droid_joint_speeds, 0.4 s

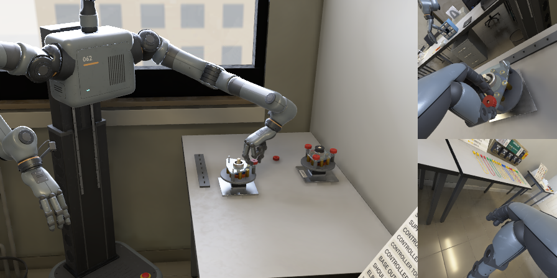R joints -10 116 -38 124 6 -15 103, 443 -406 157, 0 0 -100, 100 0 0, 96, tips 17 -13 122, 29 106 123, 6 107 125, -18 107 121. L joints 40 51 -31 65 97 -97 -103, 557 343 114, 1 -1 -100, 40 92 0, 19, tips 16 -29 123, 25 -64 126, 6 -64 124, -13 -42 57. Torso joints 740. Base. Camera 1541 -895 883, -64 65 -40, 71 71 1

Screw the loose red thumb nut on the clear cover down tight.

[0.00, 0.00, 0.00, 0.01, 0.00, 0.00, 0.01, 0.00, 0.000, 0.000, 0.000, 0.000, 0.000, 0.000, 0.000, 0.000, 0.000, 0.000, 0.000, 0.000, 0.25, -0.17, -0.20, -0.32, -0.15, -0.35, -0.65, 0.82, -0.002, 0.033, 0.009, 0.002, -0.029, 0.008, 0.000, -0.017, 0.006, -0.001, 0.000, -0.002, 0.000, 0.000, 0.000, 0.000]
